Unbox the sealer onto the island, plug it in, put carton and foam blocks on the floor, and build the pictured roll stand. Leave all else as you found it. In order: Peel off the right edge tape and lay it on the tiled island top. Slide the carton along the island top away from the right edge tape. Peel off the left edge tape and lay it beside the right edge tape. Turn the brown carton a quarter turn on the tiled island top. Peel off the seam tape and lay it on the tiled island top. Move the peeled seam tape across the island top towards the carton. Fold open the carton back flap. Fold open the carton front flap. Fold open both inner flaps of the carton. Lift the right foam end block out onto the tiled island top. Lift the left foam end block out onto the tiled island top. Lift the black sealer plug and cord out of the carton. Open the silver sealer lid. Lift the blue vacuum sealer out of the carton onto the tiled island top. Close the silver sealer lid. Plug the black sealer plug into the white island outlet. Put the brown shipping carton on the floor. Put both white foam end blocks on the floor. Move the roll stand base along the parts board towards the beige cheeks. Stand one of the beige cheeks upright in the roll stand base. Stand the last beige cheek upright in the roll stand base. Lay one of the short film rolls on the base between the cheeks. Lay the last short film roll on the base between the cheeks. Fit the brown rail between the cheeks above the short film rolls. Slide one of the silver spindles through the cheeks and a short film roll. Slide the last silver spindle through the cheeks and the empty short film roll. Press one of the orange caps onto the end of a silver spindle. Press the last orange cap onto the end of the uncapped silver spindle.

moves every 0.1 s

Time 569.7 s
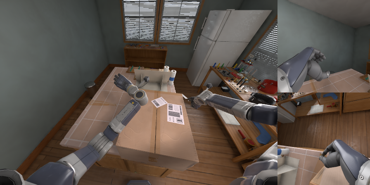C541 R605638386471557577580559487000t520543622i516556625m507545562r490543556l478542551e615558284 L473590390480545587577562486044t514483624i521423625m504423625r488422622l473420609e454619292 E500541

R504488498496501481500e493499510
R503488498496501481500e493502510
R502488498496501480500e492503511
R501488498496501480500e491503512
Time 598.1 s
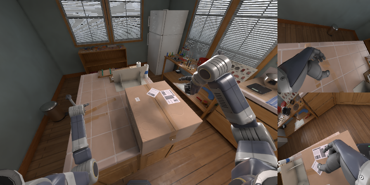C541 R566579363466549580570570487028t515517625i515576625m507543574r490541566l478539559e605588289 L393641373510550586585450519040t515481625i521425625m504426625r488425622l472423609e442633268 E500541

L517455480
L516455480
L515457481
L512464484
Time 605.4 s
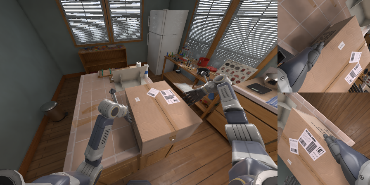C541 R577618370407533484523587544029t556604575i526643597m504654602r482645598l460623585e601593290 L500618345585533541545413478030t555396574i527357597m504346602r483358601l460377585e445633268 E500541

R482502493 L515503504
R483499493 L515500504
R481499493i500499502 L517499504i500499499m500501501
R479499493i500496505r500497504l500499501 L519499505r500501501l500503503
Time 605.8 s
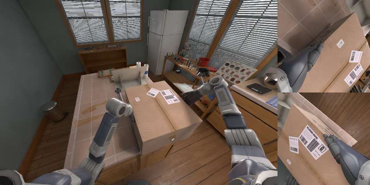C541 R573619369407535486526586545033t556604575i527646592m505658597r482648593l460624583e602597287 L505619347583536542548414480032t555396574i527354594m504344598r483353595l460376585e447631273 E500541

R478500492i500495507r500496505l500497504 L520499506502503496500m500504505r500504504l500503503
R479500488498502505500m500494508r500496506 L515498508503507494500m500505506r500505505l500503503
R480499483498506506500i500492511m499493509 L508498512503511492500i500505506r500505505
R480499480497509507500m498491511r498492511l498493510 L504498515504514491500m502506508r502506506
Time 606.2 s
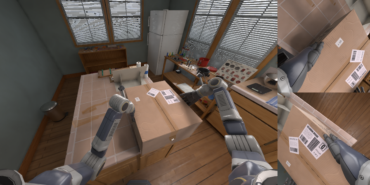C541 R570619366408539493532583546036t556604574i529650588m507661592r485652587l464629576e602602282 L506620349583541537550416481035t555396574i524350589m501341594r478351592l458375582e447629277 E500541

R479500477495511507500m497490512r497490513l498491512 L501497516506516491500i503507509m504507509r504506506l502503503
R477499475495511507500i497492511m496490512r496489513l497492511 L501495515507517491500i504507509m505508511r505506506
R475499476495512508500i496492510m496490512r496489513l495492510e494521479 L501495515507517491500i506510512m506509512r508507506l503504506e491496507
R476499478495512508500i496491511m496490512r495489512l494491511 L503495517507517490500i507511514m506510514r507508509l504506508e491494508
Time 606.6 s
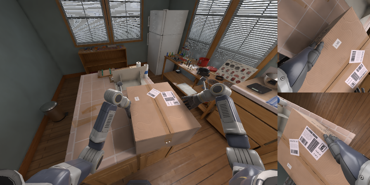C541 R567619360408539509539583541034t556604574i529647592m506658596r484650590l463629578e601610272 L502620354588542522546415475037t555396574i521349586m499339592r477350589l457374581e444626282 E500541

R476499480495512508500m496489513r495488513l495490512 L505495518507518490500i507513516m507511515r507511512l505505507
R475500482496512508500i497491510m497488513r496487513l495490512 L508495518507519491500i508513516m508513516r508508511
R474500482496512508500i497491510m497487514r496487514l494488513 L510495516507519490500i509514516m508515517r508508511l506505506
R473499482496511508500m497486514r496487514 L511495515507519490500i510514516m509516518r509508511l505505507
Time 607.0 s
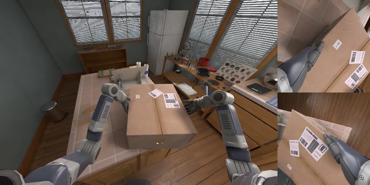C541 R566619355411539524545582534032t556604574i527645595m504656598r483648593l462627580e598617264 L499621360591542508542415469036t555396574i521351588m500341594r479352591l459375583e441622288 E500541

R471499483497511509500i498491509m498487514r497486514l494488512 L512495514506519490500i510515517m509516517r509509511l505505507
R469499484498511509500i498491509m499486514 L513494513505519489500i509516517m510517517r509510511l504506507
R468499484498511509500i499490509m499486515r498486514l495488511 L515494511505519489500i510516517m509518518r508510511
R468499485499511510500i499490509m499486514r499486514l496487512 L516494511505519489500i510516517r507511511l502506506
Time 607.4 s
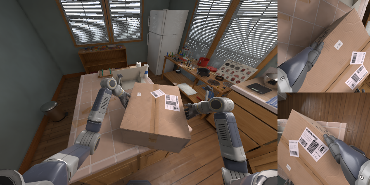C541 R562620349418540541552582523030t556604574i526643597m503654601r481646595l459625583e593623258 L496621367590542490535414462033t555396574i525353592m504343597r483353594l462377586e440615295 E500541

R467498486500511510500m500486514r499485515l496486512 L518493510505519488500i509516516m508518517r506511511l501504504
R466498487500510510500m500487512l496486512 L519493509504519488500i509518517m507519517r505509509l501504504
R466498489500510511500i500492508m500487512r500485515l496486512e480513492 L521493508503519489500i509519518m507519518r505511511l500504504
R466498490501510511500e480512492 L522493506502519489500i508519518r505511512
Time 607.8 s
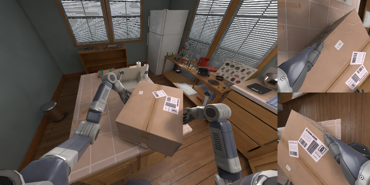C541 R558620344426540554555582515028t556604574i526642598m503653602r481645597l459623584e587628253 L495621373588541476528414457032t555396574i527354593m505344599r484354596l463378586e440606303 E500541

R469498491502509510500m501487512r500485514l497486512 L521493504502518488500i508520518r504509510l499503503
R478497492502505510500i500493507m501488512r500486513 L517492502502514488500i508521519m506519518r504510510
R488497492m501488511 L511492500i508521519m506520518r503509510l498502502
R498497490i500495505m501489510r500487512l497487511 L503492501i507521518m506520518
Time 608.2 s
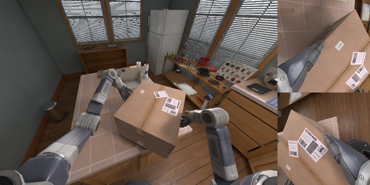C541 R556619340432539562555583509026t556604574i526639601m504651605r482643600l459620588e582631249 L493621378585540465522414453029t555396574i527357598m505348603r484357600l461380589e441598307 E500541

R505497486l497488509 L497491504l499498498
R511494484m499492507r500489509l497490507 L492489505i506518513m505515512r502506506l499497497
R515489484i500505495m499498502l497494504 L489484505i504515510m503511508r498497496l500497497
R512473486i501507493m500505496r500497502l502503498 L489468502i502510507m502507504r496492492
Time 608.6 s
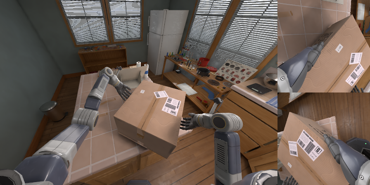C541 R560617335429535562551585510020t556604575i526636604m504641613r482631610l456609596e580632246 L489618382585536463515414452016t555396574i533370609m509360614r487364607l460378586e440592311 E500541

R507457488m500509492r500508493l504510493e542478519 L491453497m502499499r496492491
R502449489i500503497m500508492r500511491l504511491e556464522 L492447494i498498499m496486489
R499450490m500506493r500510491l502508493e558455518 L492450494i495487491m494484487r499500499
R498459492r500507493l501505495e549455511 L492458495i495485489m495490491r500501500
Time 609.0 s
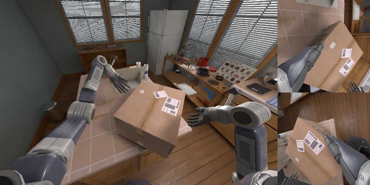C541 R561596330429534562550586510029t556604575i527643597m504651604r482641602l460620588e601617254 L484596381586534461512414451020t555396574i532372611m507352607r483358601l460377585e437583314 E500541

R498469494l500503497e536462504 L493469495i495489491m498495495r500497496
R498483496e518478501 L496483496i497493493m499498497
R499494498r500501499 L498494498i499494494
hold
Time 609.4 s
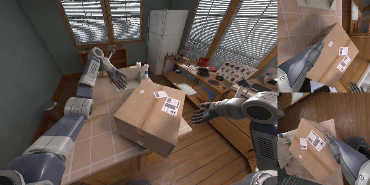C541 R561588329429533562549586510029t556604574i527643597m504653602r482644598l460623585e611607255 L483588380586534461512413451028t555396574i527359600m505347603r483359602l460377585e436579315 E500541

hold
hold
hold
hold
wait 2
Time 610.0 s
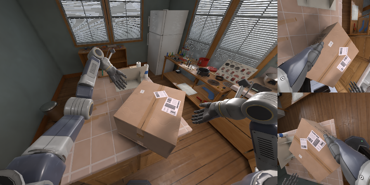C541 R561588329429533562549587510029t556604574i527643597m504653602r482645597l460623585e611607255 L483588380586533461511413451030t555396574i527356597m504347602r483358602l460377585e436579315 E500541

R500500499 L499499497
hold
hold
hold
B500498501
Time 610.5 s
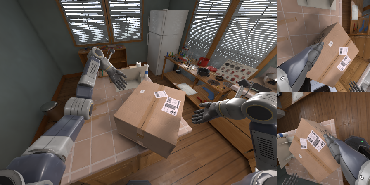C541 R561588329429533562549587510029t556604574i527643597m504653602r482645597l460623585e611607255 L483588380586533461511413451030t555396574i527356597m504347602r483358601l460377585e436579315 E500541

B500493505
B499487512
B498479518
B498472523
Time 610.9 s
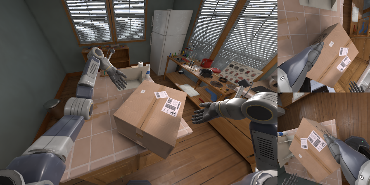C541 R562588329429533562549586510029t556604574i527643597m504653602r482645597l460623585e611607254 L483588380586533461511413451030t555396574i527356597m504347602r483358601l460377585e437579315 E500541

B498466528
B498460533
B498455538
B498450542
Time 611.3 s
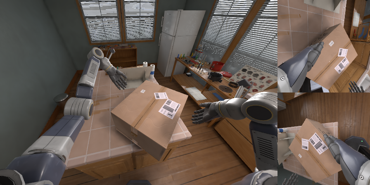C541 R562588329429533562549586510029t556604574i527643597m504653602r482645597l460623585e609607253 L483588380586533461511413451030t555396574i527356597m504347602r483358601l460377585e435579317 E500541

B498446545
B499443547
B499441549
B498439551
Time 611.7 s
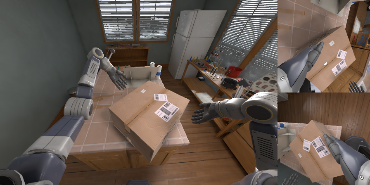C541 R561588329429533562549586510029t556604574i527643597m504653602r482645597l460623585e611607255 L483588380586533461511413451030t555396574i527356597m504347602r483358601l460377585e437579315 E500541

B498438552
B498438552
B498439552
B498440551
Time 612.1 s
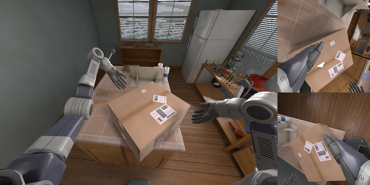C541 R561588329429533562549587510029t556604574i527643597m504653602r482645597l460623585e608607253 L483588380586533461511413451030t555396574i527356597m504347602r483358601l460377585e435579317 E500541

L499500499 B499442548
B498445545
B498450542
B498455539
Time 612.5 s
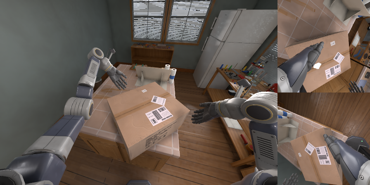C541 R561588329429533562549587510029t556604574i527643597m504653602r482645597l460623585e608607254 L483588380586534461512413451030t555396574i527356597m504347602r483358601l460377585e434579316 E500541

B498459534
B498465529
B499471524
Lr500501500 B499478519
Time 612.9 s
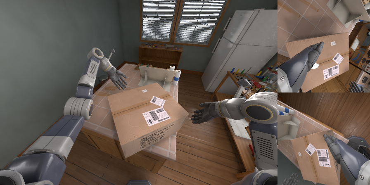C541 R561588329429533562549587510029t556604574i527643597m504653602r482645597l460623585e609607255 L482588380586533461511413451030t555396574i527356597m504347602r483358601l460377585e435579316 E500541

Lr499497496 B499485513
B499492507
hold
hold
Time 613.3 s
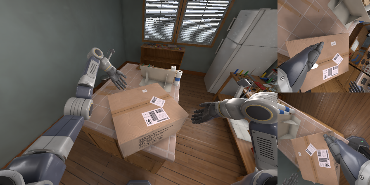C541 R561588329429533562549587510029t556604574i527643597m504653602r482645597l460623585e611607255 L482588380586533461511413451030t555396574i527356597m504347602r482358601l460377585e436579315 E500541

Lr500497496
hold
hold
R503502509499494500500e505493501 L499492488500497500500
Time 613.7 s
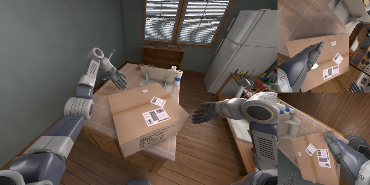C541 R561588329428533561549587511029t556604574i526643597m504653602r482645597l460623585e611607255 L483587380586533461512413452030t555396574i527356597m504347602r483358601l460377585e436579315 E500541

R504504520498487500500e510485504 L496484476499494500500
R504505529497482500500e508483515 L492477467498491500500e488522491
R505506535496478500500e504483527 L490472460498489500500e477517489
R505507539496476501500e501480535 L489471455498488500500e464511486
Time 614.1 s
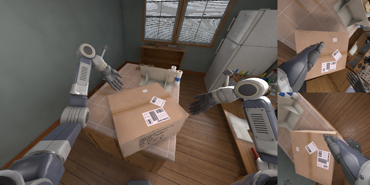C541 R564591343413535535544588520029t556604574i526643597m504653602r482645597l460623585e614600261 L480577365591533474520413456030t555396574i527356597m504347602r483358601l460377585e430589311 E500541

R505507541495476500500 L489474452497487499500e458505484
R505507541495476500500 L488478449496484499500e459504481
R505507539496477500500 L486483448496482500500e463503479
R504507535497479500500 L486494454496482500500e465503477
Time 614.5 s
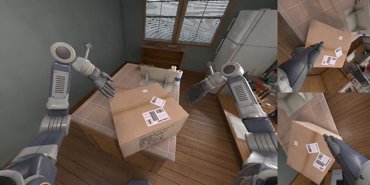C541 R566595360407536499534590528029t556604574i526643597m504653602r482645597l460623585e612588279 L475569344594533498530411466030t555396574i527356597m504347602r483358601l460377585e412592302 E500541

R503506532497481500500 L488504460496483500500e467504475
R502506528497483500500 L487514466496482500500e467506470
R501505524497485499500 L486526472496480499500e467510462
R500503518498489499500 L486538478495480499500e469513456
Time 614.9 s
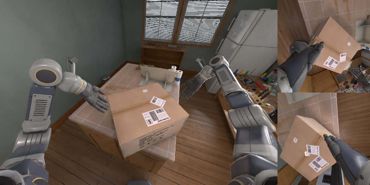C541 R568597371410535473526591531029t556604574i526643597m504653602r482645597l460623585e601574298 L469578332591533524538409482030t555396574i527356597m504347602r483358601l460377585e397595288 E500541

L488545485496482500500e474513454
R500499499500499500500 L490544491497485500500e487518460
L493535494497489500500e500521472
L497525497498492501500e504516484
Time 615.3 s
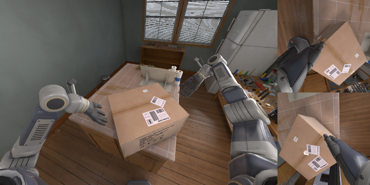C541 R568597373411535471525591532029t556604574i526643597m504653602r482645597l460623585e597571302 L465595330585534541539408495030t555396574i527356597m504347602r483358601l460377585e391604271 E500541

L499512499
hold
hold
hold
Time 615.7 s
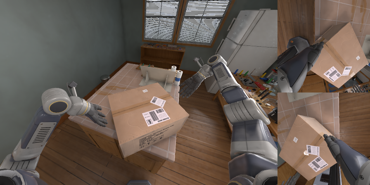C541 R568597373411535471525592531029t556604574i526643597m504653602r482645597l460623585e597571302 L465597330583535543540409496030t555396574i527356597m504347602r483358601l460377585e392605268 E500541

hold
hold
hold
hold
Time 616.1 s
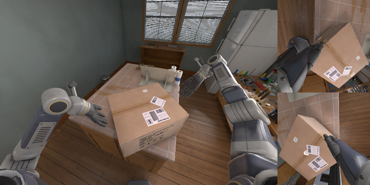C541 R568597373411535471525592532029t556604574i526643597m504653602r482645597l460623585e597571302 L465597330583535543540409496030t555396574i527356597m504347602r483358601l460377585e392605269 E500541

L500500500
hold
hold
hold
R497511500 L501512502
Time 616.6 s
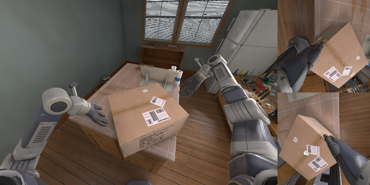C541 R568597373411535471525592531029t556604574i526643597m504653602r482645597l460623585e597571302 L465597330583535543540409496030t555396574i527356597m504347602r483358601l460377585e392605269 E500541

R494525503 L502526506
R491538506 L502537510
R488544506 L503543512e514522482
R485535502 L508535512e511514491
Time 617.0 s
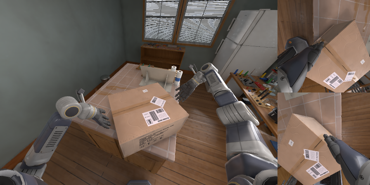C541 R564613375411534471525592531029t556604574i526643597m504653602r482645597l460623585e593577303 L466613335584535542540409496030t555396574i527356597m504347602r483358601l460377585e397615262 E500541

R483520497 L513521510
R483509493 L516509506
R484502491 L516502505
R484499492 L516499505i499502502m500501501
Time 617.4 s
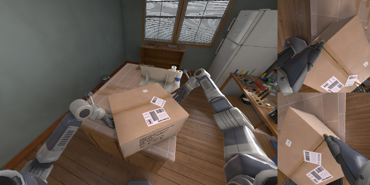C541 R557619374411535471526591532030t556604574i527644596m504654600r482645597l460623585e594584301 L472619339583536542542409496031t555396574i527355596m504346600r483355598l460377585e400616265 E500541

R484499493 L519499506i499503503m500501502r499500499
R482500492m500499502 L522499507501500497500i500503503m500501502
R481500490i500496505m500495507r500495505l500498502 L523499508502501495500m500505506r500504504
R483500486498501504500m500493509r500494507l500497504e506510490 L518499508503504493500i500505506m500504506r500505505
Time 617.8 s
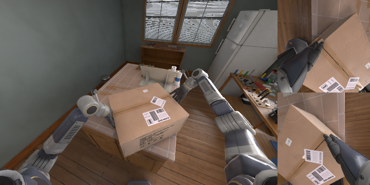C541 R554619373412540473530589533036t556604574i527650588m505660593r483651590l460627580e596587299 L476619341580542542547412499035t555396574i526351589m504341594r482349590l460373580e401613273 E500541

R486500480497505506500i500491511m499491512r500494508l499496505 L513498509504508492500i501505507r500506507l500505506
R488499472496508507500i498490513m498489513r498493509 L508498510505511491500i502507509m502506508r502507508l501506507e499502494
R488499465495511507500m496488515r497491511l498493509 L504497512506512490500i503508511m503509511r504508508
R485500462494513508500i495489514m495489513r496490512 L502496514507514490500i504509512m505510512r505508508l504505506
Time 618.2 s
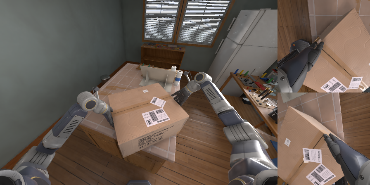C541 R554619365411542484535587534035t556604574i531649590m509659594r486651589l463629577e602593288 L473620342584544531547412498036t555396574i523349587m499340593r477350591l457375581e398610274 E500541

R484500463493513508500i494488514m494491512r496489513l497492511 L504496514507516490500i504510513m505509511r505508507l504504505
R483500465493513508500i494489513m494489513r495489513l496491511 L506496514507516490500i504512515m506511513r506507507l505506508
R482500466494513508500i493489513m493488514r495489514l496489512 L508496514507516490500i505513516m507512515r506507509l506507509
R481500466494513508500i493489513m493485516r494488514l496487514 L510496513506516490500i505514517m507513516r507508510
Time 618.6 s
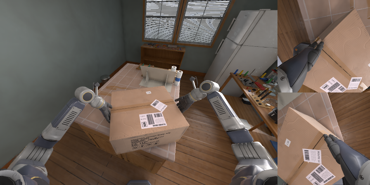C541 R554619355409542502541587527033t556604574i529647593m507657597r485649592l462627580e607603274 L470620346589544515546412490036t555396574i523350587m500341593r479351590l458374581e397606277 E500541

R480500466494513509500i493488513m492486515r494488513l495488512e496522473 L513496512506516489500i506516518m508514517r508508511l506508509
R478500467495513509500i494488512m493485515r494486515l495489511e494521474 L515496511506516489500i506517519m508515517r507509511l506507508
R476499467495512510500m493485515r495486515l496488511e491523476 L517495510505517488500i506518519m509516517r507509511
R475499468495512510500i495488512r496485515l496488511e488523477 L519495509504517488500i505518519m508517518r506509511
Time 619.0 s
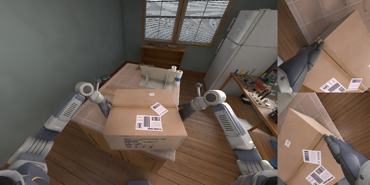C541 R553619344411542519545587519031t556604574i526644596m504655600r482647595l459624583e607610262 L467620351590544499544412482035t555396574i527351589m503342596r482352592l461375582e397602282 E500541

R474499469496513510500m495485514r496487513l497489511e485523477 L521495508504517488500i504519519m508517518r506510511l503507508
R472499470497513511500l498489511 L522495507504517487500i504519519m507518519r505510511l503507509
R471499470497512511500i497489510m496486513 L524494506503517487500i503520520m507519519l502508509
R470499471497512511500r498488512 L526494505502518487500i503520520m507521520r504510511l502509509
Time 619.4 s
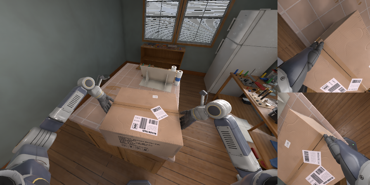C541 R550619333417543535549587510029t556604574i526643597m503653602r481646597l459623585e603617252 L466620356588545483540412474033t555396574i528353591m504343598r484353594l462376584e399597289 E500541

R471498474498512511500l499489510 L527494504502518487500i502520520m506521520r503509511l502508509
R472498477499510512500r498488511 L527494501501516487500i502521520m506522520l502508508
R474498481500508512500i498490510e478517485 L526494499501513487500i502522521m506523520r503511512l501508508
R482498486500505512500r498488511l499489510 L521494498501510487500i501523521m506523520r503512512l501507507
